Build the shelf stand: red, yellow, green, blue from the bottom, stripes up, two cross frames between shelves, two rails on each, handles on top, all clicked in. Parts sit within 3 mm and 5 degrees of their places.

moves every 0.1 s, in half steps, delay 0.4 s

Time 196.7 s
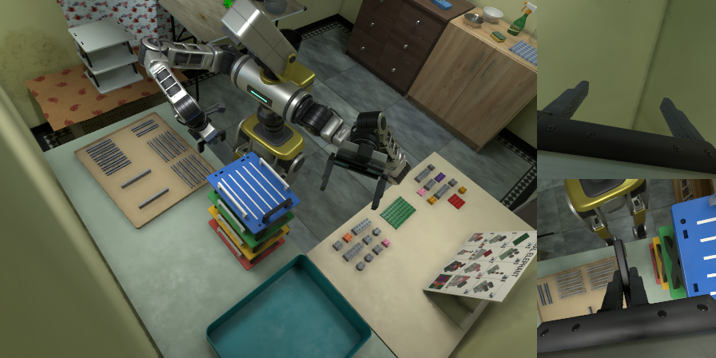C554 R483726444531591528565501424011e429679490 L564656347466517408594500465110e626703409

R518530481e516510484
R503528495
hold
hold
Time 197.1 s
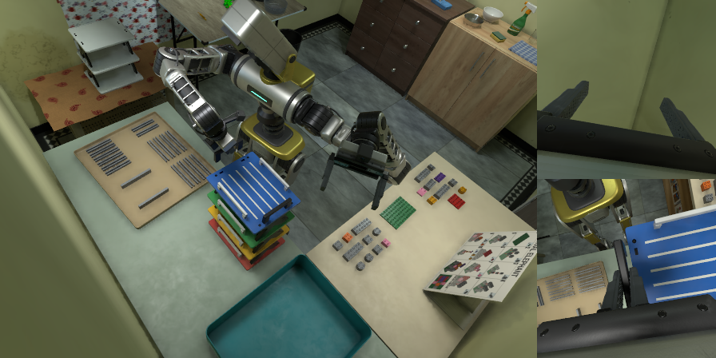C554 R497719429532591528565501424011e445677476 L564656347466517408594500465110e626703409

hold
R498506499
R498514499
R498520499
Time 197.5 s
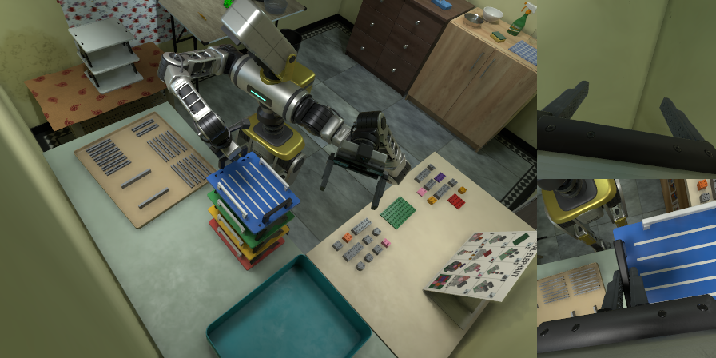C554 R500724426532591527564500424011e447678474 L564656347466517408594500465110e626703409

R498518499
R500514500
R500512500
R500512500
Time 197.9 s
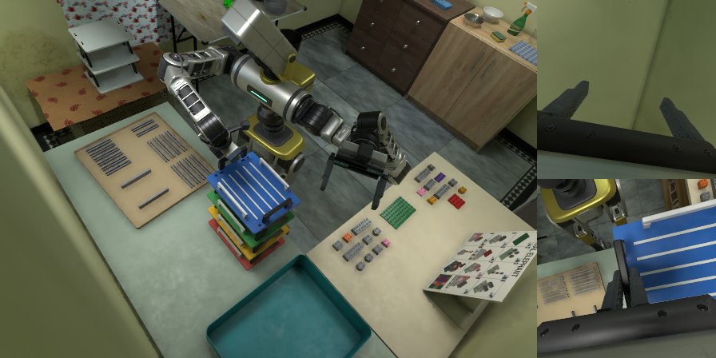C554 R500725426532591527564501424011e446679473 L564656347466517408594500465110e626703409

R500510500
R500510500
R500512500
R500510500
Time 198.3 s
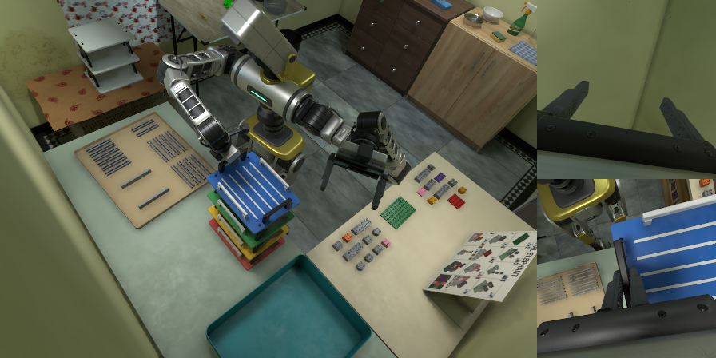C554 R500728426532591527564500424011e446680473 L564656347466517408594500465110e626703409

R500508500
R500508500
R500506500500500500500
hold
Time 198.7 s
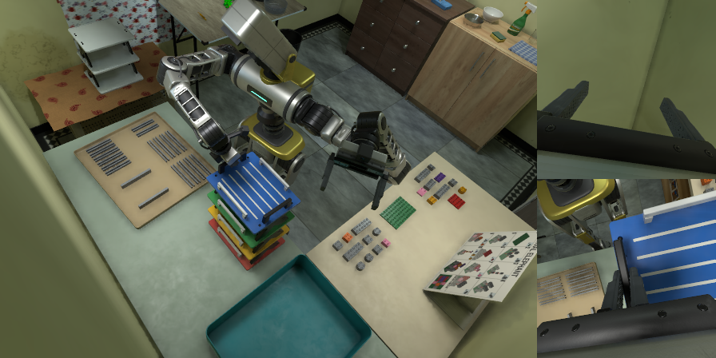C554 R500731426532591528564501424011e445682473 L564656347466517408594500465110e626703409

hold
R500500500
hold
hold
hold
R500500500500500500529
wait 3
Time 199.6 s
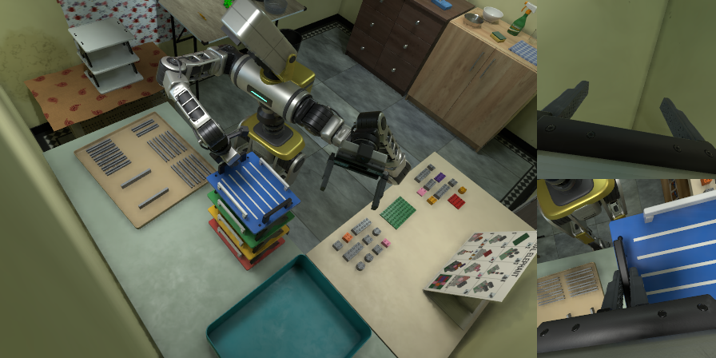C554 R500731426532591527565500424011e445682473 L564656347466517408594500465110e626703409

hold
R500484500
R499462502
R499438516
R497422537
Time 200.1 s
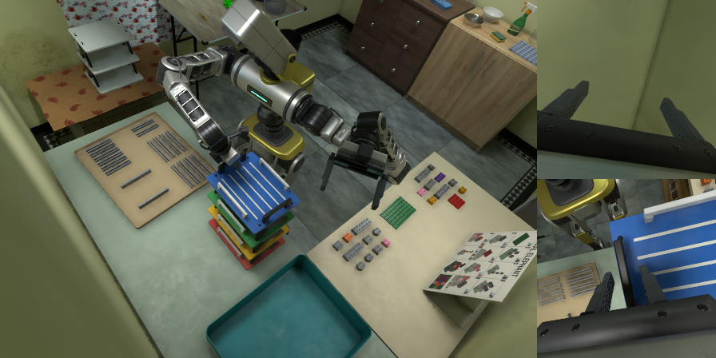C554 R500731426532591527565500424040e445682473 L564656347466517408594500465110e626703409

R492432562e472458546
R490454587e455464561
R489478603e444478571
R489496608e442490572
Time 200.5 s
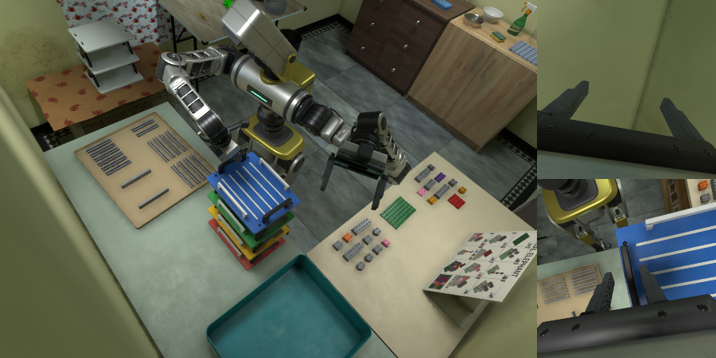C554 R499722428532591527565500424040e445679474 L564656347466517408594500465110e626703409

R489506603e448498571
R488506598e456500567
R491506578e466502554
R494504556e478500541
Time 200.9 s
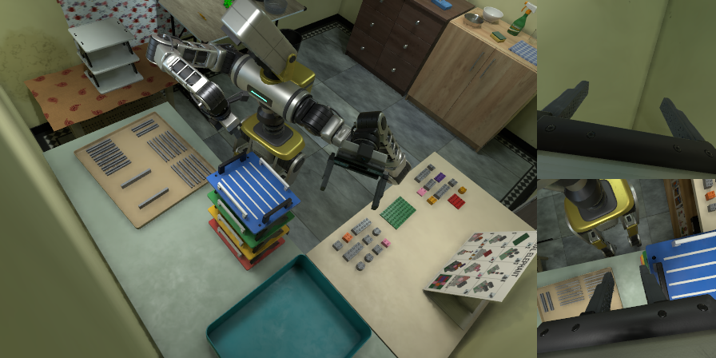C554 R497713447532591527564500424040e436672486 L564656347466517408594500465110e626703409

R496502531e487502523
R499502512
R501502503
hold
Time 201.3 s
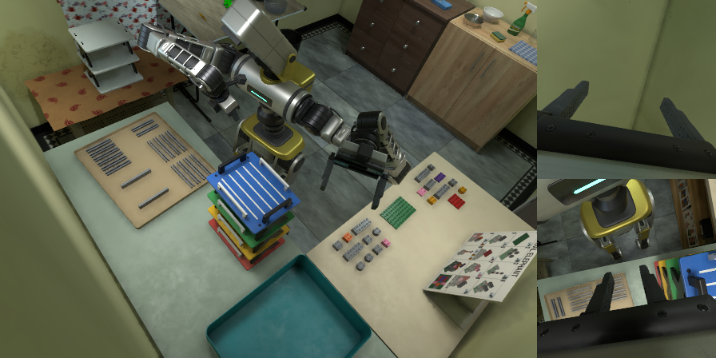C554 R495714466532591527564500423040e427671500 L564656348466517408594500465110e626703409

hold
hold
hold
hold
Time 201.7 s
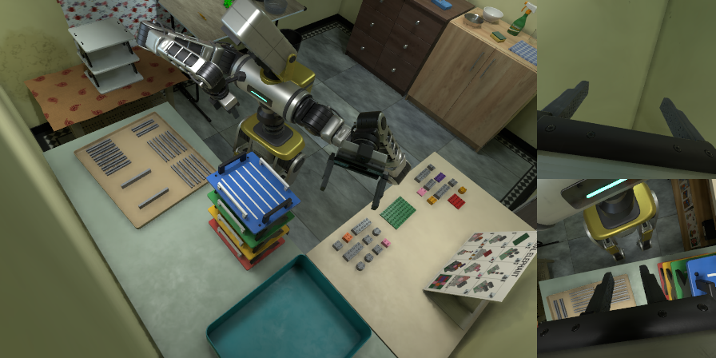C554 R495715468532591527565500424040e425671503 L564656347466517408594500465110e626703409

hold
hold
hold
hold
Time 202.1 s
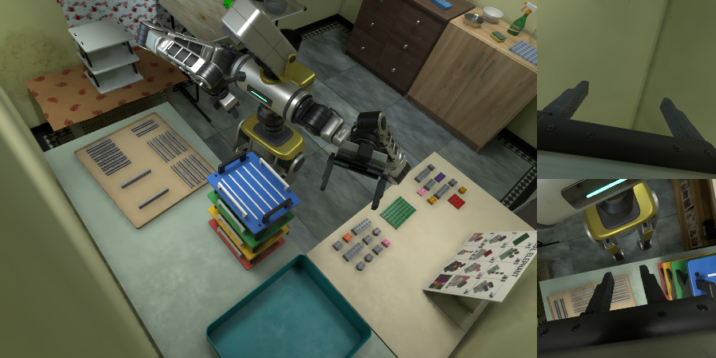C554 R495715468532591527565500424040e425671503 L564656347466517408594500465110e626703409

hold
hold
hold
hold
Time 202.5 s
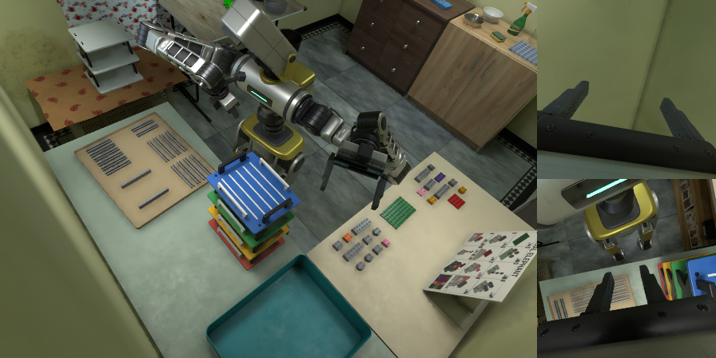C554 R495715468532591527565500424040e425671503 L564656347466517408594500465110e626703409

done
